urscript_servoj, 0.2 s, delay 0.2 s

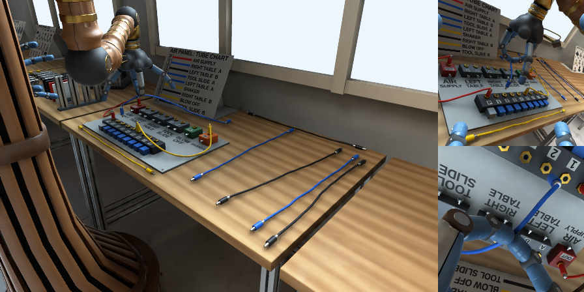R joints -30 -3 -16 109 -3 -106 -27, 385 68 148, 4 -2 -100, 31 95 0, 0, tips 0 -9 165, 135 0 163, 0 8 166, -139 0 161. L joints 13 -56 33 98 126 -90 34, 122 298 244, 84 -55 2, -19 -26 95, 195, tips 0 110 179, 110 0 179, 0 -109 179, -109 0 179. Torso joints 622. Camera -220 -1006 505, 63 64 -44, 72 -70 0
servoj([-0.5311, -0.0447, -0.2747, 1.9052, -0.0540, -1.8464, -0.4641]) # right
rq_move(255) # right
set_thumb([0.000, -0.009, 0.165]) # right
set_index([0.135, 0.000, 0.163]) # right
set_middle([0.000, 0.008, 0.166]) # right
set_ring([-0.139, 0.000, 0.161]) # right
servoj([0.2271, -0.9724, 0.5757, 1.7075, 2.1967, -1.5672, 0.5851]) # left
rq_move(0) # left
set_thumb([0.000, 0.110, 0.179]) # left
set_index([0.110, 0.000, 0.179]) # left
set_middle([0.000, -0.109, 0.179]) # left
set_ring([-0.109, 0.000, 0.179]) # left
set_torso([0.622])

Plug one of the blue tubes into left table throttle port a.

servoj([-0.5255, -0.0984, -0.2636, 1.9294, -0.0252, -1.8318, -0.5562]) # right
set_thumb([0.000, 0.003, 0.156]) # right
set_index([0.140, 0.000, 0.161]) # right
set_middle([0.000, -0.009, 0.151]) # right
set_ring([-0.140, 0.000, 0.160]) # right
set_middle([0.000, -0.110, 0.179]) # left
set_ring([-0.110, 0.000, 0.179]) # left
